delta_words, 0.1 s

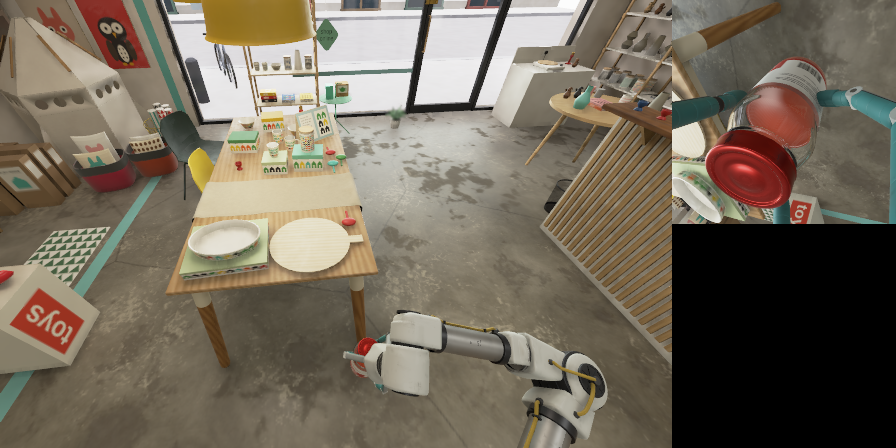R 77 790 282, -17 90 39, -63 21 -75, 70, tips 0 -46 199, 37 19 199, -33 16 199. Base. Head -7 43. Camera 1768, 0 69 72, 100 0 0

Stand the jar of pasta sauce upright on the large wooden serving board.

R up 2 tipaway 0 close 15t501542491i458462480m530471487 B561505501
